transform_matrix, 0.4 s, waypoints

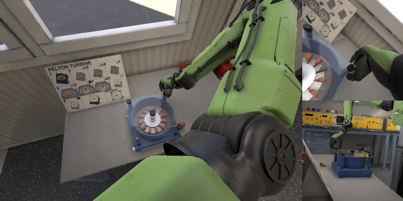R 401 -371 175, -3 0 -100, 99 -16 -3, 39, tips 15 20 125, 24 74 125, 6 74 125, -10 41 66. Base. Head -37 57. Camera 105 -43 766, 43 -33 -84, -61 -80 0
matrix: 0.156 0.987 -0.032 0.401 0.988 -0.156 0.003 -0.371 -0.002 -0.032 -0.999 0.175; gripper: 0.039; thumb: 0.015 0.020 0.125; index: 0.024 0.074 0.125; middle: 0.006 0.074 0.125; ring: -0.010 0.041 0.066
base: 0.000 0.000 0.000
head: -0.651 1.001

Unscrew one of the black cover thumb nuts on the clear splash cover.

matrix: 0.338 0.941 0.003 0.401 0.941 -0.338 0.000 -0.370 0.001 0.003 -1.000 0.174; thumb: 0.015 0.020 0.124; index: 0.024 0.074 0.126
